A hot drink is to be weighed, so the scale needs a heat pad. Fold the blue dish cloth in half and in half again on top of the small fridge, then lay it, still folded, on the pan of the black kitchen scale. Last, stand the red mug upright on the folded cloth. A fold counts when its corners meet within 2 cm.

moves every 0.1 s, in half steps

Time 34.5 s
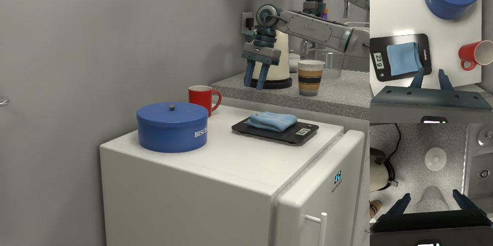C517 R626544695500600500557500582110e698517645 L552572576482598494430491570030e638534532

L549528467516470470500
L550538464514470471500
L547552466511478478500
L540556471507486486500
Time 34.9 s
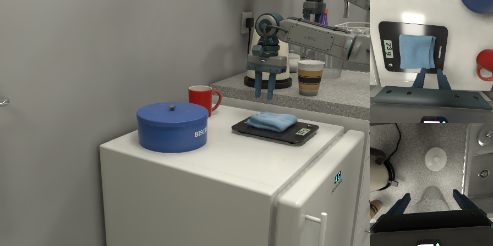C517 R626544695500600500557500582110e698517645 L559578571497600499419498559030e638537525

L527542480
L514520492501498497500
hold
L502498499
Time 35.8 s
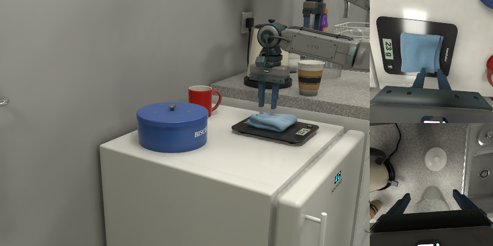C517 R626544695500600500557500582110e698517645 L562586569499600500417499556030e640539522

R502498499 L506544504
L503530503
hold
L502502499500500500497
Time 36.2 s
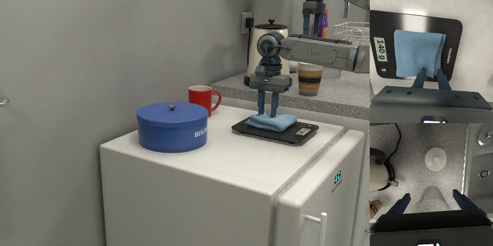C517 R626544695500600500557500582110e698516645 L562592569500600500417499557030e641539523

L504498498500500500509
hold
hold
hold
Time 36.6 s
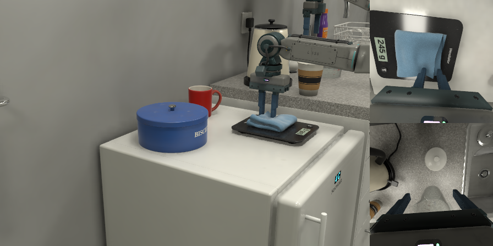C517 R626544695500600500557500582110e698516645 L562592569500600500418500557029e641539523

hold
hold
L504498498500500500494
L506498498500500500490
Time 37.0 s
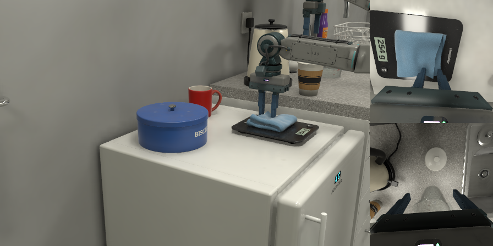C517 R626544695500600500557500582110e698516645 L562592569500600500418500557029e641539523

L509498496500500500490
L510498494500500500490
L510498494500500500490
L509498494500500500491
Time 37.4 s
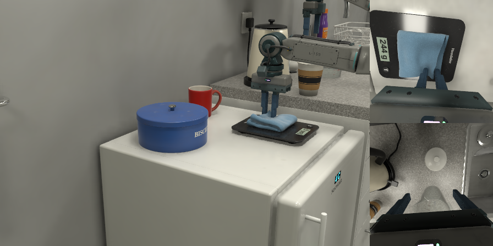C517 R626544695500600500557500582110e698516645 L563592569500600500418500557019e642540522

L509498494500500500491
L509498494500500500491
L509498494
L505498496501500502495
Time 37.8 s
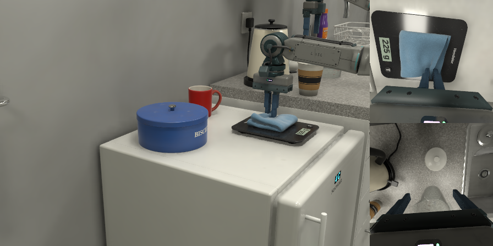C517 R626544695500600500557500582110e698516645 L565592568500600500418500557010e643541521

L503498497501500502495
hold
L502500499
hold
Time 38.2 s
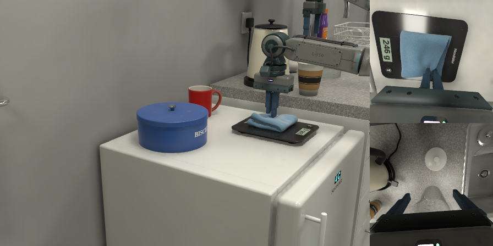C517 R626544695500600500557500582110e698516645 L565592568499600500418499557006e643542521

hold
L500498500503500503515
L498496501508500510508
L498494501512500519500
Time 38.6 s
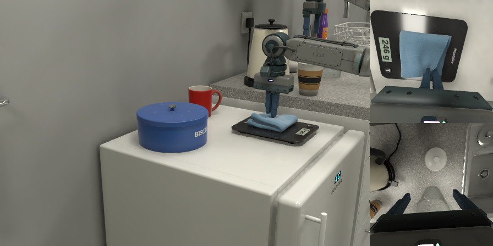C517 R626544695500600500557500582110e698516645 L565592568497600502418497557010e644542520

L499492503516500524506
L499494503518500527500
L498492501520500527500
L500494500515500520500
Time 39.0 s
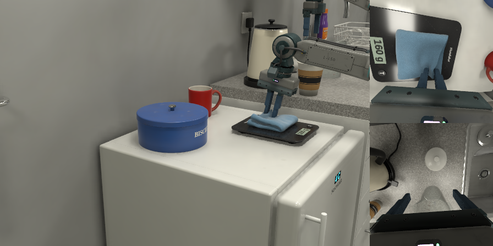C517 R626544695500600500557500582110e698516645 L564591568483598511419480555016e650547514

hold
hold
L500498500501500502500
hold
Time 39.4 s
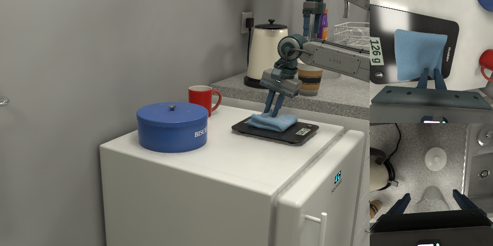C517 R626544695500600500557500582110e698516645 L564591568479597515420474555016e652549512

hold
hold
hold
hold
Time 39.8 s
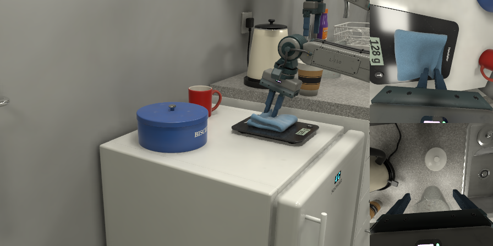C517 R626544695500600500557500582110e698516645 L564591568478596515421474555016e652549512

L503500501
hold
hold
hold
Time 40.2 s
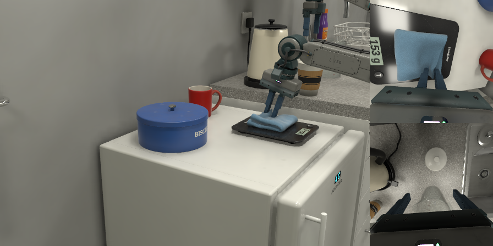C517 R626544695500600500557500582110e698516645 L564591569478596515421474555016e652549512

L500498500494500491496
L498498501489500485492
L495496504489500483500
L495496504490500487495
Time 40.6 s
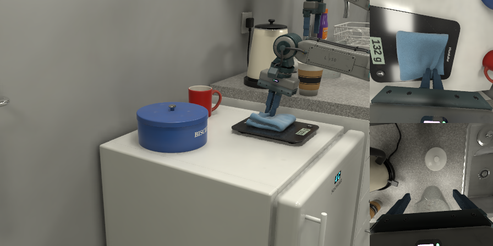C517 R626544695500600500557500582110e698516645 L564591569485598511419481556006e649546515

L495496504
hold
hold
L502496499
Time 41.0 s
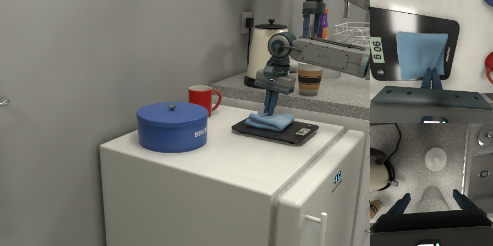C517 R626544695500600500557500582110e698516645 L563591569488599508419485556003e647545517

hold
hold
L500490500498500496500
L500482500495500493500
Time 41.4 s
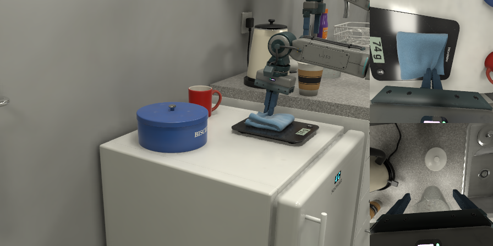C517 R626544695500600500557500582110e698516645 L563591569488599508419486556003e647545517

L499478498494500491500
L499480498494500491500
L494482500495500493500
L492486501
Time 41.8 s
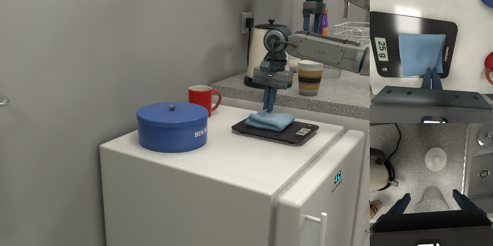C517 R626544695500600500557500582110e698516645 L562588569493600505418491557003e643542519

hold
L498494501
hold
hold
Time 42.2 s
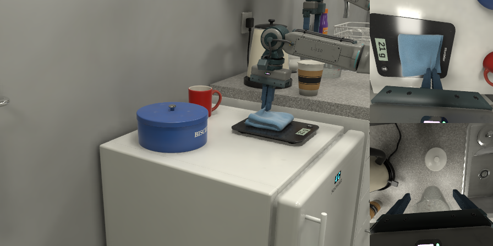C517 R626544695500600500557500582110e698516645 L561587570494600504418492557003e642541520

hold
hold
L504496498
hold
hold
L502496499
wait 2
L498500501
L495506504
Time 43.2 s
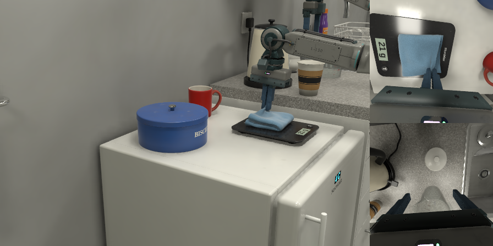C517 R626544695500600500557500582110e698516645 L561587570494600504418492557003e642541520

L493512505
L496516502
hold
L502504499500500500514
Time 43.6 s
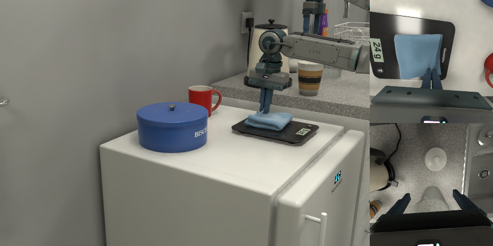C517 R626544695500600500557500582110e698516645 L560590570494600504418492557003e641540521

L497498503500500500513
L494496507500500500527
L489492509
L487490510500500500532
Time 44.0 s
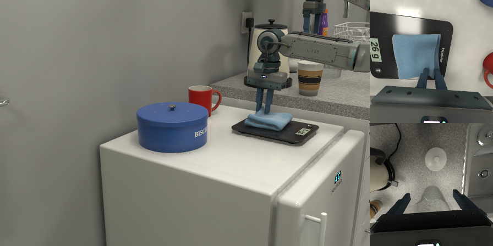C517 R626544695500600500557500582110e698516645 L558589571494600504418493557019e640539522

L491478506
L498468501500500500511
L504458498
L505456496
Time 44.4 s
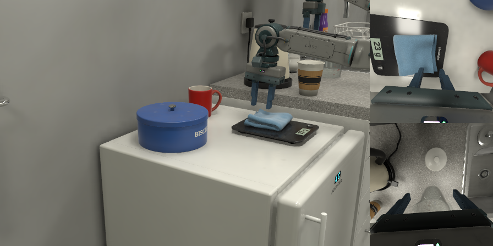C517 R626544695500600500557500582110e698516645 L558585572494600504418493557040e639538523

L506468498
hold
hold
hold
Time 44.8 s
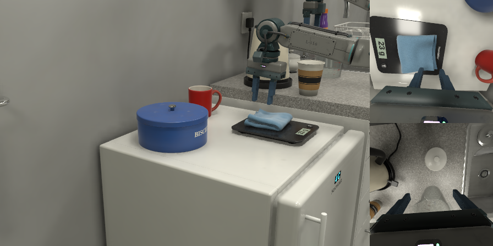C517 R626544695500600500557500582110e698516645 L558582572494600504418493557040e639538523

hold
L490488506495510509505
L476480514492520516511
L464472523486528523500
